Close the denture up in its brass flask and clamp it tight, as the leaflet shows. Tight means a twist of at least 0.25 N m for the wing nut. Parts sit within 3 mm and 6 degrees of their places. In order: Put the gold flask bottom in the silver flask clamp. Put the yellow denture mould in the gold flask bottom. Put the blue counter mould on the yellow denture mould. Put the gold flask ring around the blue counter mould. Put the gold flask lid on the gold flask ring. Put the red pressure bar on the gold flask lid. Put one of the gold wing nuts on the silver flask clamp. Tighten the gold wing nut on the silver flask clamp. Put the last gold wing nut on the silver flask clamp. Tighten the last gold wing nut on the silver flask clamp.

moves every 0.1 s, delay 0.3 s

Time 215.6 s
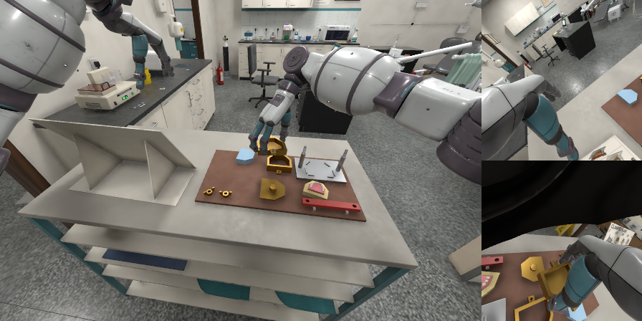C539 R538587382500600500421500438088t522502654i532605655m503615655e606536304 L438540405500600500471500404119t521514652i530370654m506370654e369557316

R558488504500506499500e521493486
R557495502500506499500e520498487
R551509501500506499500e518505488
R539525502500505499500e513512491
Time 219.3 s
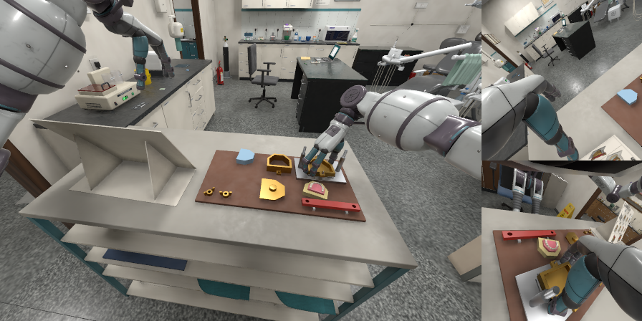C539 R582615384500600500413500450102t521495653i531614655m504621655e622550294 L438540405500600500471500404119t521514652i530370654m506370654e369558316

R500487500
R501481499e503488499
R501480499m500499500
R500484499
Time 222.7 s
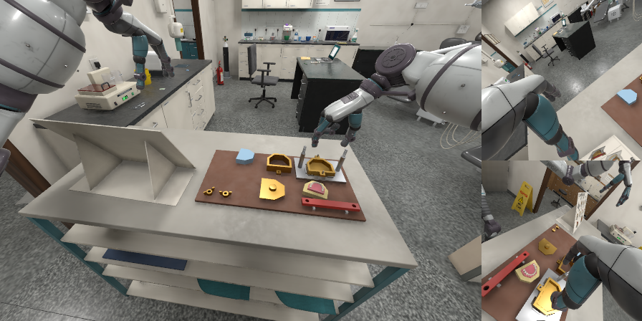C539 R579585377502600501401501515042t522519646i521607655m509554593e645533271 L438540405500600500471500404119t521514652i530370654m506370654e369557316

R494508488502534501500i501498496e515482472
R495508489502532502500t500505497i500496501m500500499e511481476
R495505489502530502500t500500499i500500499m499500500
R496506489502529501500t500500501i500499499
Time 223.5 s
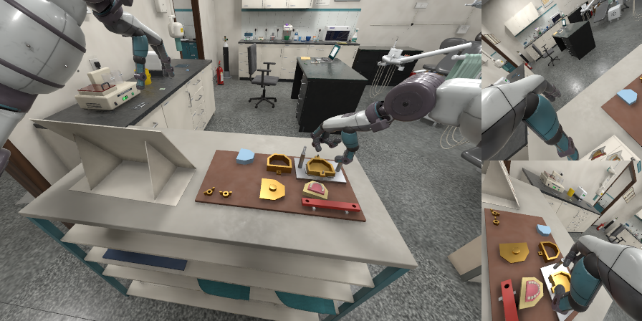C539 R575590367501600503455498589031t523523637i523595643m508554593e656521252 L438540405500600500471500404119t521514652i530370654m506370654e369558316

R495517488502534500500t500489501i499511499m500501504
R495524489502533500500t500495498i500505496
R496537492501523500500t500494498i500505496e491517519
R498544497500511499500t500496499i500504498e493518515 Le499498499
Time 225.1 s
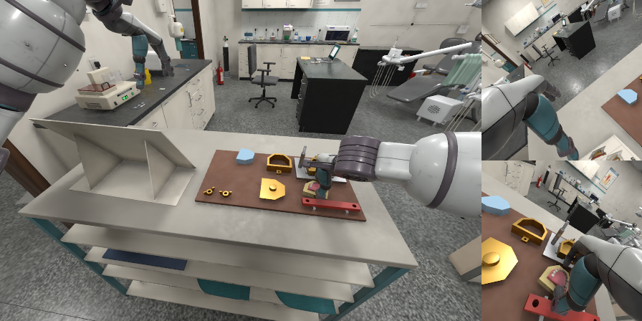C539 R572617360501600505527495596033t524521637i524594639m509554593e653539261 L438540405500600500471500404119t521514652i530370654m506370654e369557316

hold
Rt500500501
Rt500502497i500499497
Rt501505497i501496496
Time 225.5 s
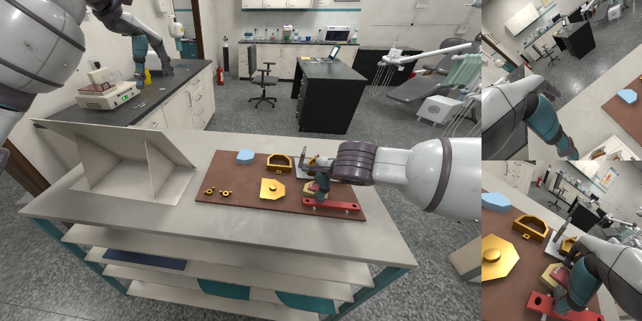C539 R572619359501600505527495596032t524522637i524594639m509554593e653539261 L438540405500600500471500404119t521514652i530370654m506370654e369557316

Ri501496497
Ri501496499
Ri501495500
Rt500501500i500499500
Rt500503500i500501500
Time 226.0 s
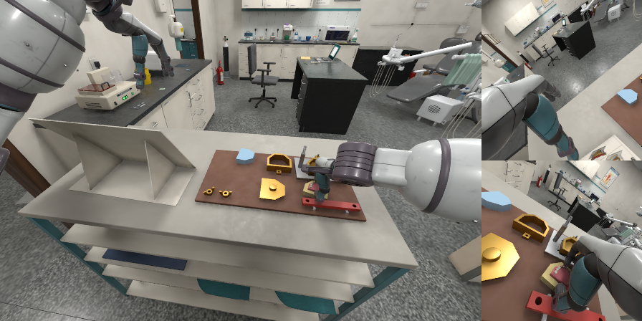C539 R572620359501600505527495596026t524526634i525591635m509554593e653539261 L438540405500600500471500404119t521514652i530370654m506370654e369557316

Rt500505500
Rt500501500i500499500
Rt500507497i501491497m500500498
Rt501514495i503483494m500499496
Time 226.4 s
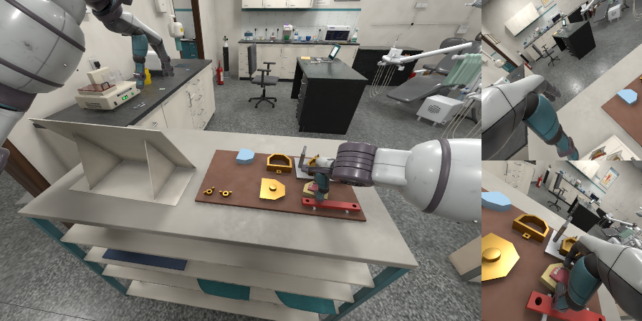C539 R572619359501600505527495596024t524528634i525590636m509554593e653539261 L438540405500600500471500404119t521514652i530370654m506370654e369557316

Rt502521492i504479491
Rm500500496
Rt502523491i503480491m500500496
R500499500m500500496
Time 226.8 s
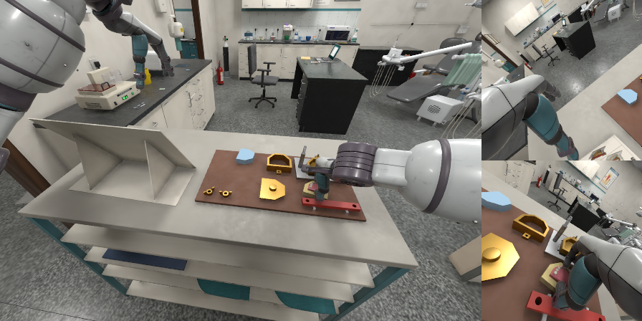C539 R572620359501600505527495596021t524529633i526587635m509554590e653539261 L438540405500600500471500404119t521514652i530370654m506370654e369557316

Rm500500496
R500498501m500500496
R500497501
R500494500t504522490i503480492m500500496e500495499
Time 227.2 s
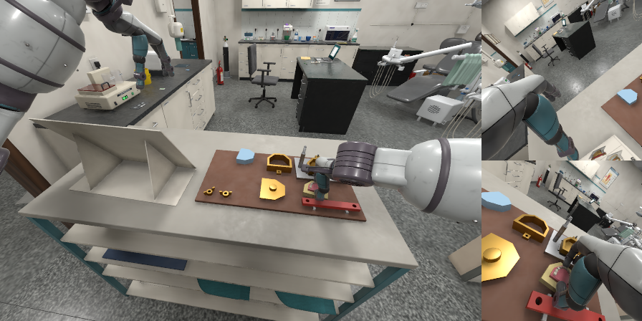C539 R572619359501600505527495596020t523530634i526586635m509554585e653539261 L438540405500600500471500404119t521514652i530370654m506370654e369557316

R500490499e500492499
R500484500e500490499
R500479500m500502499e501489498
R502468506500498500500e503484495
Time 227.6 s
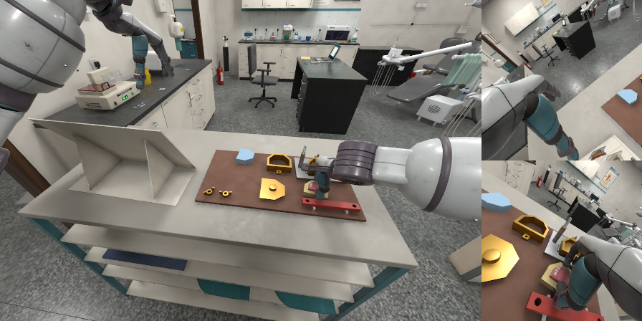C539 R572618360501600505527495596020t523530634i526587635m509554581e653538261 L438540405500600500471500404119t521514652i530370654m506370654e369557316

R505466512500495500500e501483496
R512474528500490500500e500488498
R518485543500486500500e498492502
R521496549499484501500e495500508
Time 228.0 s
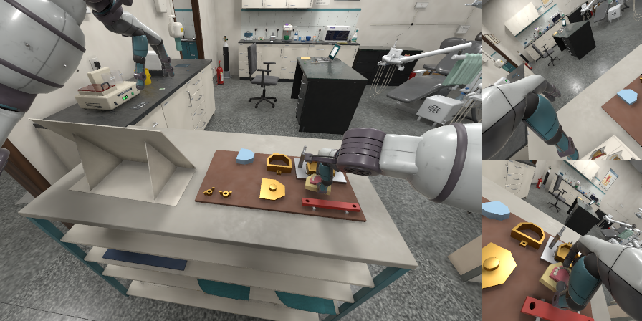C539 R572607361501600505525495597021t524530634i526587635m509556579e653532259 L438540405500600500471500404119t521514652i530370654m506370654e369557316

R519501547500484501500e494502510
R514510534501488500500e495507509
R509514521502493500500e496508507
R504517508
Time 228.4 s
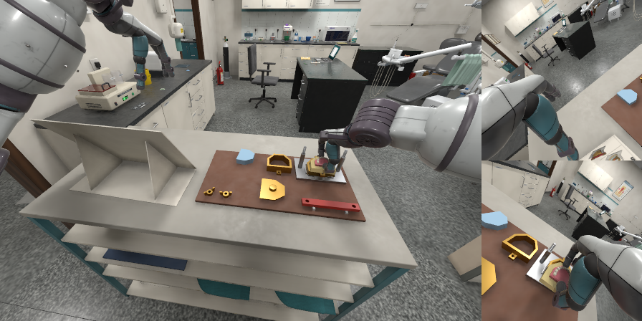C539 R579602378500600504505496600021t524530634i526587635m509556579e651530262 L438540405500600500471500404119t521514652i530370654m506370654e369557316

R501513502
R500508499
hold
hold
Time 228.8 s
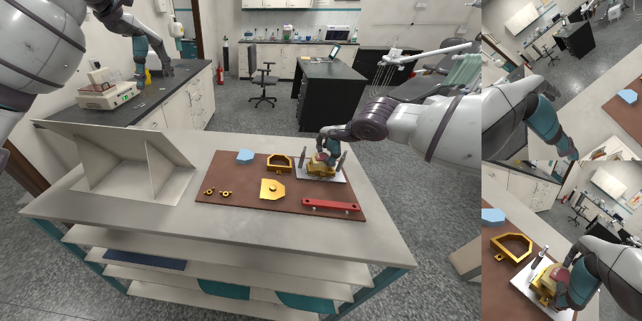C539 R583608386500600505496495600021t524530634i526587635m509556579e650534265 L438540405500600500471500404119t521514652i530370654m506370654e369557316

hold
R501500501499503502500
R502500502499506503500
R501499502499505502500
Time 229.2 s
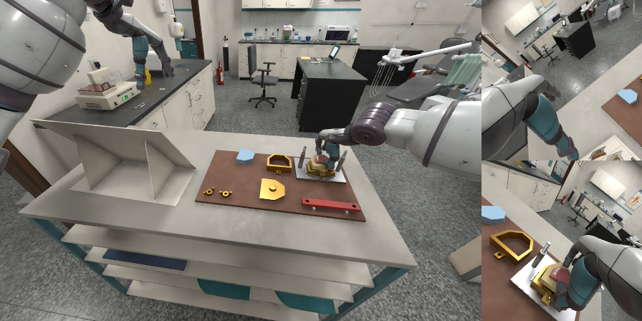C539 R583609386500600505496495600021t524530634i526587635m509556579e650534264 L438540405500600500471500404119t521514652i530370654m506370654e369557316

R500499500
hold
hold
R499499499
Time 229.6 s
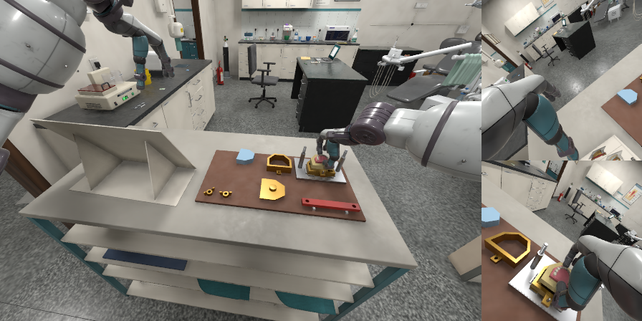C539 R583609387497600504502496600021t524530634i526587635m509556579e650535265 L438540405500600500471500404119t521514652i530370654m506370654e369557316

R499501499500501500500
R499504499
R499506500
R501505500
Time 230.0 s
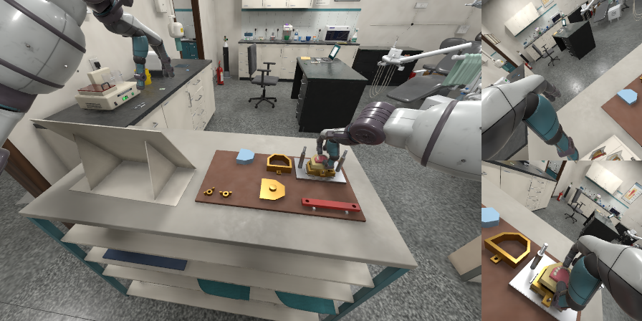C539 R583609386497600504502496600021t524530634i526587635m509556579e650535265 L438540405500600500471500404119t521514652i530370654m506370654e369557316

R504503500
R503504500
R501506500
R499508500
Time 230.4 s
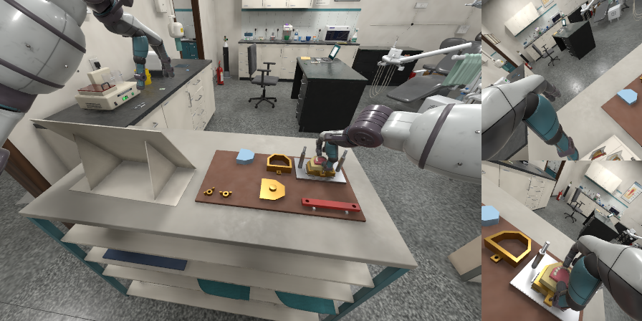C539 R583611386497600504503496600021t524530634i526587635m509556579e650536265 L438540405500600500471500404119t521514652i530370654m506370654e369557316

R499507500e498500503
R499504500
hold
Rt504523490i503480493
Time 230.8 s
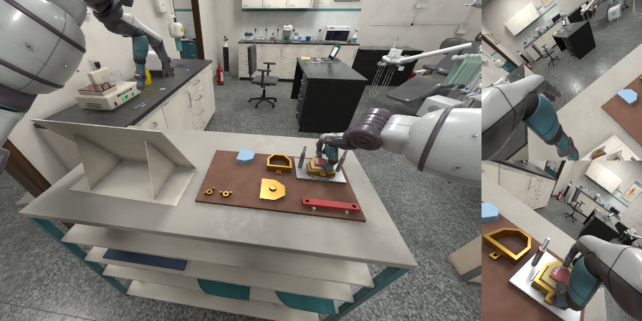C539 R583614386497600504503496600021t524530634i526587635m509556579e650537265 L438540405500600500471500404119t521514652i530370654m506370654e369557316

hold
Rt503517493i502485495
Rt501506498i501494498
Rt500499500i500500499
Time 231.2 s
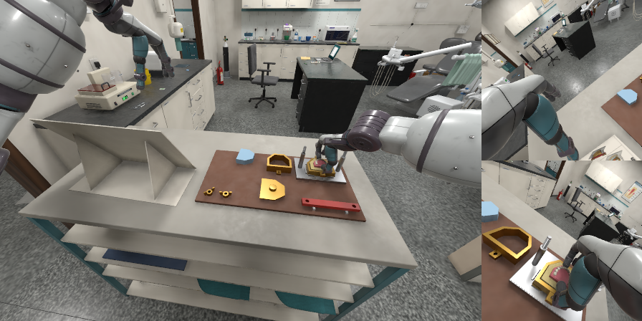C539 R583615386497600504503496600021t524530634i525587635m509556579e650537265 L438540405500600500471500404119t521514652i530370654m506370654e369557316

Ri500501500
Rt500498500
R500500500i500501500
Rt501495501i500503500
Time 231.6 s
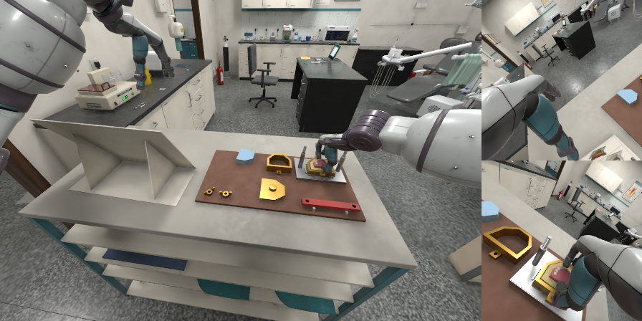C539 R583615386497600504503497600021t524530634i525587635m509556579e650537265 L438540405500600500471500404119t521514652i530370654m506370654e369557316

Rt501493501i500506500m500499504
Rt501492501i499504500m500500507
Rt501494499m500500507
R499499499t502496499m500500507
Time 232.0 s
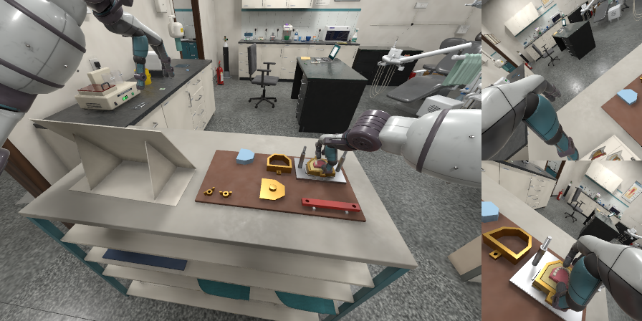C539 R583614386497600504503496600027t523526635i525591635m509556580e650537265 L438540405500600500471500404119t521514652i530370654m506370654e369557316

R499489499m500499506
R500478499m500499505
R501473499t501501500
R500475500t500503500m500500502e501487497
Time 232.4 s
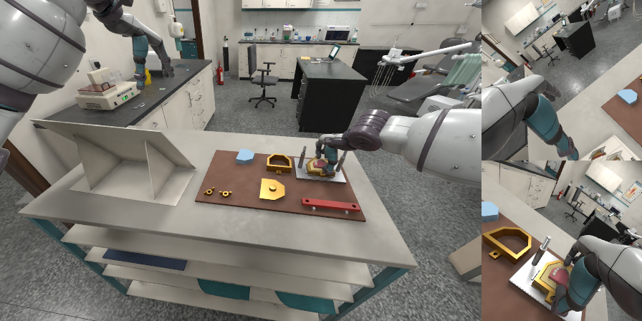C539 R583613386497600504503496600033t524521634i524593635m509555590e650536265 L438540405500600500471500404119t521514652i530370654m506370654e369557316

R500485501t499503500
R500495500
hold
hold
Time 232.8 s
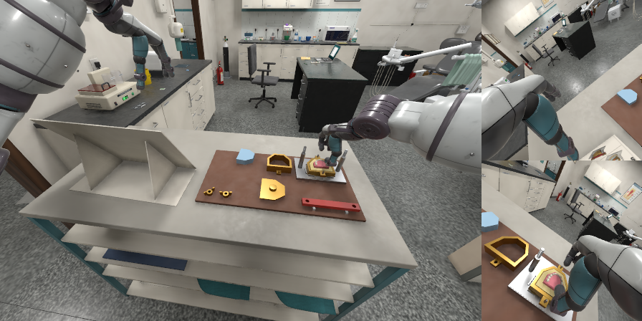C539 R583603386497600504503496600030t525523634i524593635m509554593e650532264 L438540405500600500471500404119t521514652i530370654m506370654e369557316

hold
hold
Rt500499502i500501503m500500501
Rt501494510i500509512m499501514
Rt502481518i502522518m498518542
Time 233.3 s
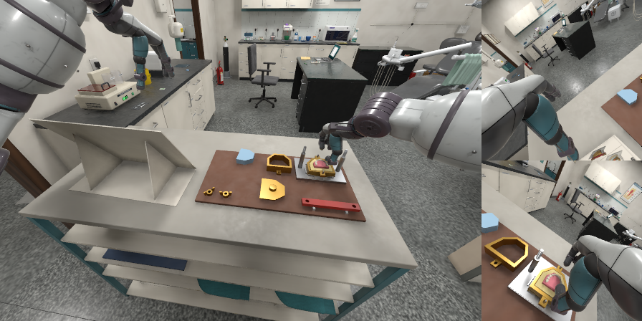C539 R583603386497600504503496600029t524524634i524593635m509555593e650532264 L438540405500600500471500404119t521514652i530370654m506370654e369557316

Rt500470516i503529514m497545555
Rt500471507i506523505m498570542
Rt497483500i504510500m499549519
Rt497494499i503505499m500528502
Rt497497499i501503499m500513499
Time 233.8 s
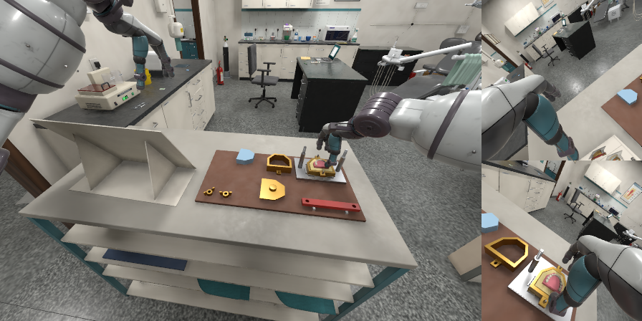C539 R583603386497600504503496600084t525499653i526622655m506584646e650532264 L438540405500600500471500404119t521514652i530370654m506370654e369557316

hold
hold
Rt500499500
hold
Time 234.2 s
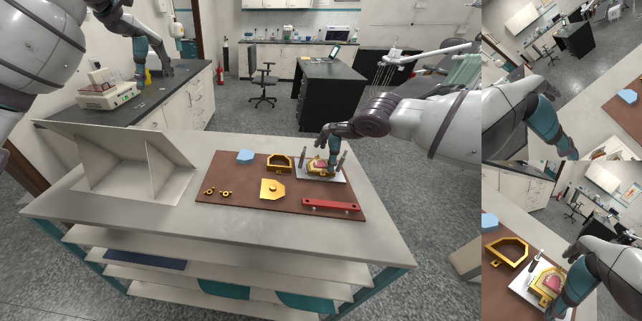C539 R583603386497600504503496600119t522487652i530628654m506628654e650532264 L438540405500600500471500404119t521514652i530370654m506370654e369557316

R500500501t500507502i500501500m500498501
R495497502500504500500t500511502i500498500m500495501
R488493504500508500500t500513501i500495500m500492500
R472495508499517500500t500512500i500492500m500490500
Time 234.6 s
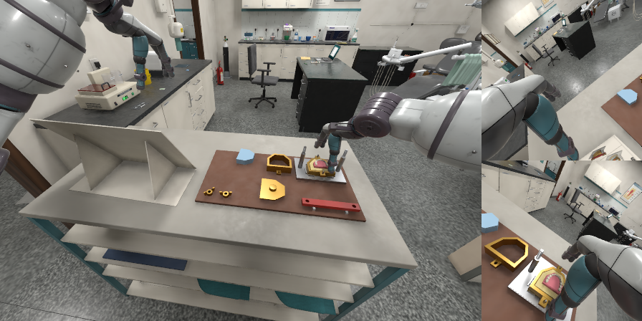C539 R583603386497600504503496600119t521486652i530626655m505630654e650532264 L438540405500600500471500404119t521514652i530370654m506370654e369557316

R458501511498527500500t500509500i500491500m500489500e465493543
R448506514498533500500t500503500i500490500m500489500e452494554
R446506516499535499500t500503500i500497500m500496500e443498557
R444508515498535499500i500498500m500496500e435504557
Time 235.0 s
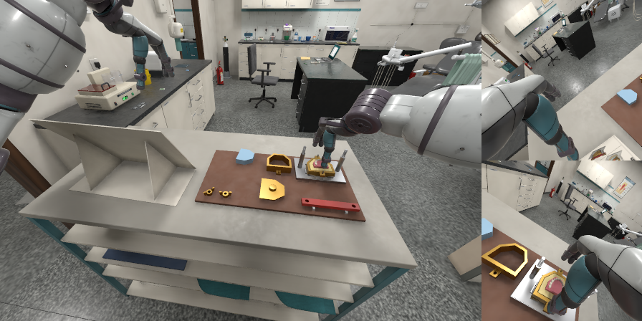C539 R575602389497600503521497598097t521502653i530618655m505620655e642531275 L438540405500600500471500404119t521514652i530370654m506370654e368557316

R444504516499535499500i500501500m500499500e428503554
R443505514498535499500t500512500i500493500m500496499e420506551
R443506514498535498500t500500499i500500499m500498500e417511544
R443507515499535498500t500499500i500501500e413516538
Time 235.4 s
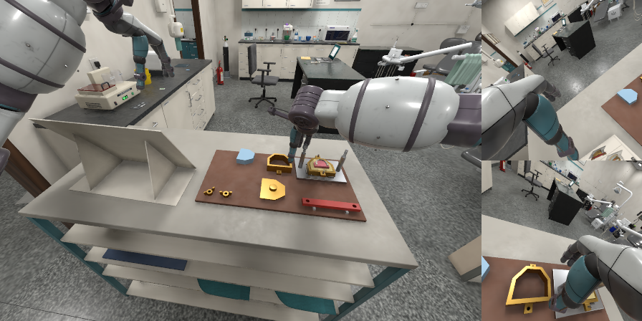C539 R553604395497600502567500575086t521506653i530612655m506612655e616531297 L438540405500600500471500404119t521514652i530370654m506370654e369557316

R444511514499535498500t500494500i500502500e409518531
R447509513499534499500i500499500
R452506513499531499500
R463509508499523499500
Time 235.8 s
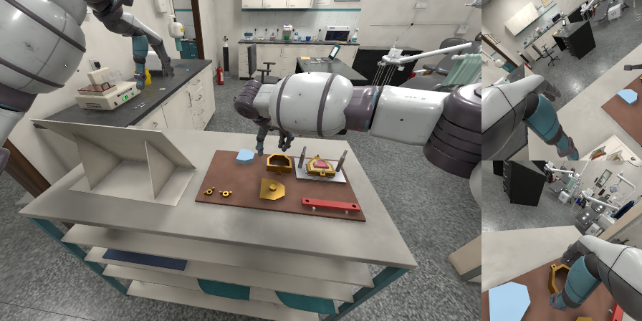C539 R530607401498600501595501532082t521508653i530611655m506610655e581537314 L438540405500600500471500404119t521514652i530370654m506370654e369557316

R477511504500513499500
R491510502501506499500
hold
R501502500
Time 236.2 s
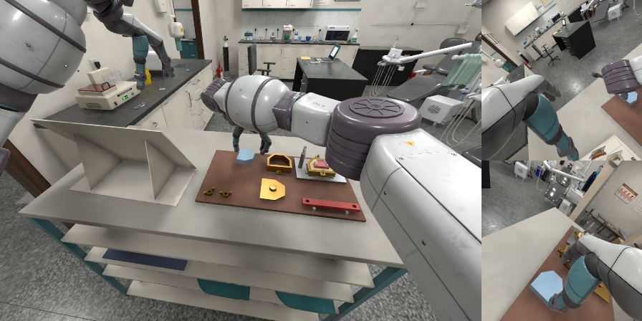C539 R512610405499600499600501492083t521506653i530610655m506610655e552544318 L438540405500600500471500404119t521514652i530370654m506370654e369557316

hold
hold
hold
R500506501
